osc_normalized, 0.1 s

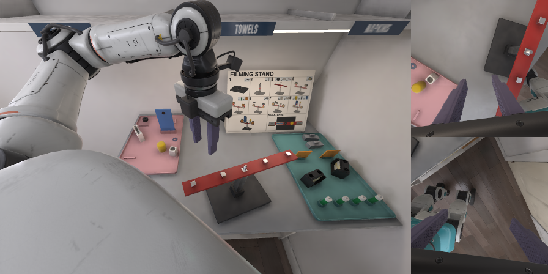R 281 -264 1108, -17 0 -98, 2 -100 -1, 128. L 339 214 1070, 5 -1 -100, -15 -99 1, 51. Base. Head 38 45. Camera 134 50 1360, 56 44 -71, 62 -79 0

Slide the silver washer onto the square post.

[0.000, 0.000, 0.000, 0.000, 0.000, 0.000, -1.00, 0.006, 0.098, -0.011, -0.002, -0.008, 0.087, 0.21, 0.000, 0.000, 0.000, 0.000, 0.000]
